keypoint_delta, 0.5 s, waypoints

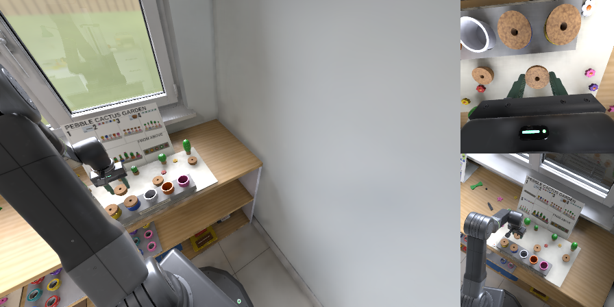R -474 618 437, 0 100 0, -85 0 -53, 49. Base. Camera 702, 0 69 73, 100 0 0

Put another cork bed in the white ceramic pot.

R590450490492500495508500505 B500501500
